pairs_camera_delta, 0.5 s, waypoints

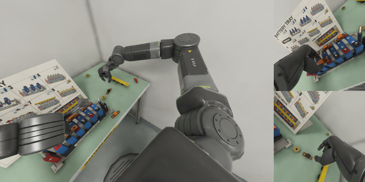R -205 -71 623, -5 67 74, -94 -28 19, 11, tips 15 28 125, 15 66 126, 6 44 74, -10 40 66, -21 40 60. L -290 166 387, -5 67 74, 84 42 -33, 5, tips 15 -33 124, 16 -60 125, 6 -45 63, -10 -43 55, -22 -42 51. Base. Head -42 45. Camera 531, 4 -67 -74

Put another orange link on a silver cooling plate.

R: position x=+0 y=+0 z=+0 grip=+1 thumb thumb_x=+1 thumb_y=+0 thumb_z=+0 index index_x=+0 index_y=+0 index_z=+0 middle middle_x=+0 middle_y=+0 middle_z=+0 ring ring_x=+0 ring_y=+0 ring_z=-1 little little_x=+0 little_y=+0 little_z=-1 | L: position x=-1 y=+3 z=+4 rotation rx=+0.0 ry=-0.4 rz=+0.3 grip=-5 thumb thumb_x=+2 thumb_y=-15 thumb_z=-5 index index_x=+3 index_y=+15 index_z=-5 middle middle_x=+0 middle_y=+0 middle_z=+0 ring ring_x=+0 ring_y=+0 ring_z=+0 little little_x=+1 little_y=+0 little_z=+0 | base forward=+0 left=+0 turn_left=+0.0 | head pan=+0.2 tilt=+0.0
